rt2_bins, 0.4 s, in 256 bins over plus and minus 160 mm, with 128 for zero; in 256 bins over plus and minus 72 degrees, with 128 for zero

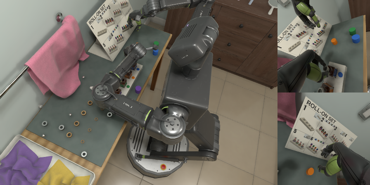R 351 -427 983, 0 1 -100, 91 -42 -1, 33, tips 15 23 124, 23 71 125, 6 71 125, -10 41 66, -21 39 60. L 307 -249 900, -1 0 -100, -57 82 0, 8, tips 16 -29 124, 16 -60 126, 7 -45 63, -10 -43 56, -22 -42 51. Base. Camera 141 491 1836, 7 -49 -87, -97 -25 6

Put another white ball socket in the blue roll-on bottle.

0 128 128 128 128 128 128 168 128 128 128 128 128 128 128 128 128 128 128 128 128 128 128 128 128 124 128 128 128 255 128 128 128 128 128 128 128 128 128 128 128 128 128 128 128 128 128 128
